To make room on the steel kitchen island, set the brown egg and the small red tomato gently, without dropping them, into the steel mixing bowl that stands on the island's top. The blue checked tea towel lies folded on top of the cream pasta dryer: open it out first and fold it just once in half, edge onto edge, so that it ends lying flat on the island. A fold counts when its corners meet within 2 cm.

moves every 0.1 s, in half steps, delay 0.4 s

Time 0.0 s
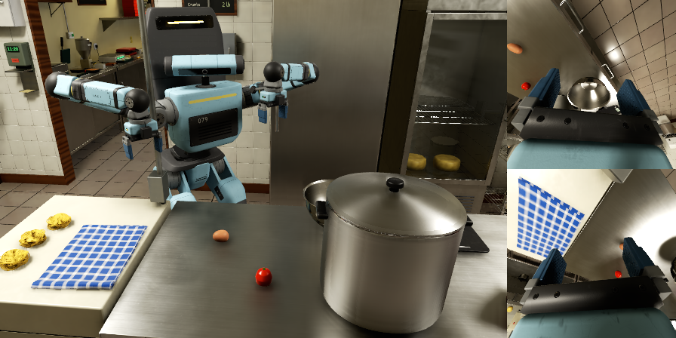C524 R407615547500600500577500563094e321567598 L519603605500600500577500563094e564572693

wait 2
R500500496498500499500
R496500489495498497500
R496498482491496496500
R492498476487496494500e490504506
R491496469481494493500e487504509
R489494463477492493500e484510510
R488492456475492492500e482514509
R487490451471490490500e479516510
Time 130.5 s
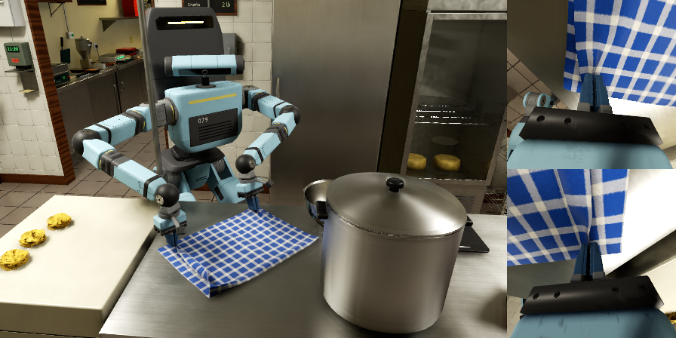C524 R430685516500600500426500433002e349613570 L500684572518596480425500433002e542616665

R497508501 L500508500
L500504500
hold
hold
R500504500502500501510
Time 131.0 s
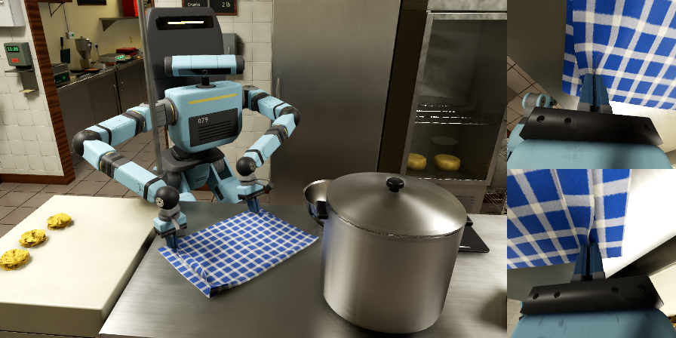C524 R430687516500600500426500433002e349614569 L501686572518596480425500433002e541617665

R500504500502500501506
hold
hold
R501502498500500500507
hold
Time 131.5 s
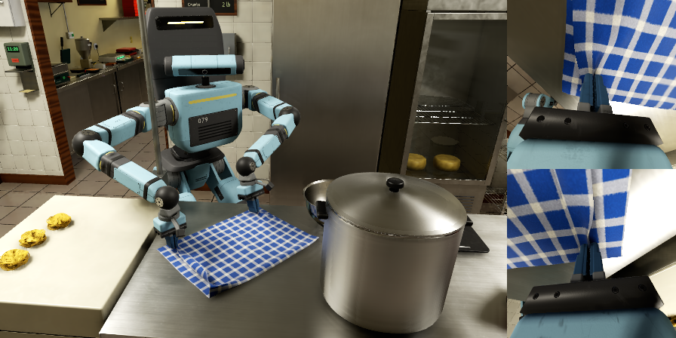C524 R430687517500600500425500433007e349614569 L501686572518596480425500433002e541617665

R500502500
hold
R497502496
R487502489
R479502483
R477502479
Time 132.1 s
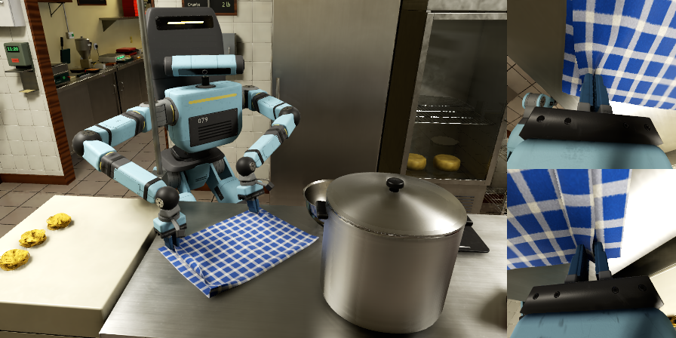C524 R430688517500600500425500433014e350614569 L501686572518596480425500433002e541617665

R478502478
R476502477
R477500479e493496501
R477500479e495494502
R477500479e495498502
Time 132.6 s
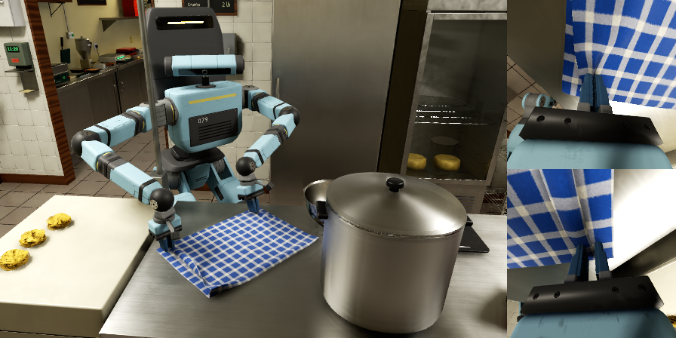C524 R426688513500600500425500433014e348615570 L500686572518596479425500433002e541617665

R477502479e495500502
R482496482
R493474492
R502456501
R504448504
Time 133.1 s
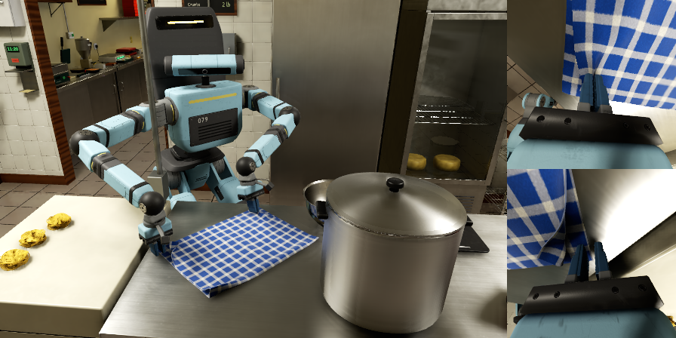C524 R419688507500600500425500433014e347614570 L500686572518596480425500433002e541617665

R505456503
R502476501
R500494500
hold
hold
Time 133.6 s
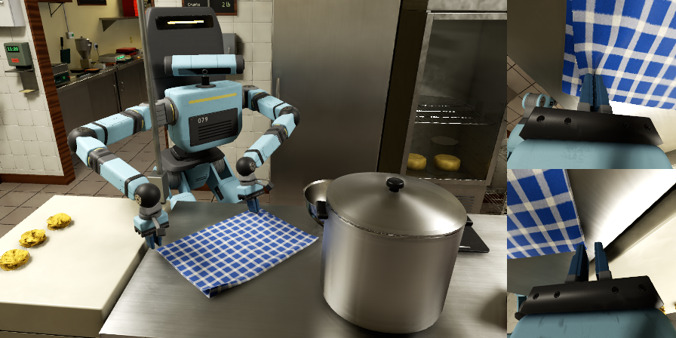C524 R418678506500600500425500433014e345612571 L500686572518596480425500433002e541617665

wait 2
L502502501500500500508
L505502503
L508502506500500500518
L508502506
L508500506500500500511
L508500506
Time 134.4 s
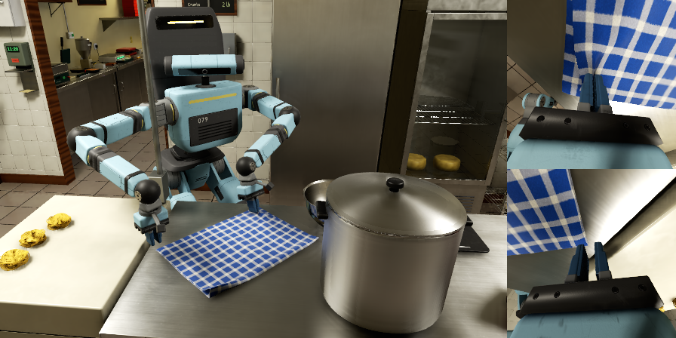C524 R418676506500600500425500433014e345611571 L501686572518596479425500434002e541617665

L508500506501500498511
L507502508
L507502508
hold
R500496500500500500509 L504498502
